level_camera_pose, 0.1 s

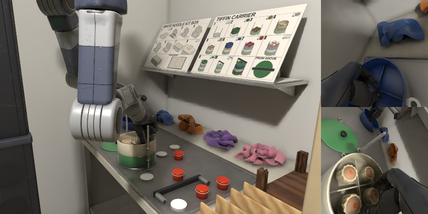R -51 353 870, 25 97 -5, 19 0 98, 29, tips 15 16 124, 15 77 125, 6 44 74, -10 41 65, -21 39 59. L -153 417 1330, 0 100 0, -19 0 -98, 0, tips 16 -36 124, 17 -55 126, 7 -43 69, -10 -40 61, -21 -40 55. Base. Camera 1240, 0 23 97, 100 0 0
R487588467525597495519500598029t500500500i500500500m500500500r500500500l500500500 L462604582500600500481500402000t500500500i500500500m500500500r500500500l500500500 B500500500

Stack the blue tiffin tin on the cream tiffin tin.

R487587468525597495519500598029i499500500r500499501l500499501 L462604582500600500480500402000t500489497i502512496m500500498r500500498l500500499
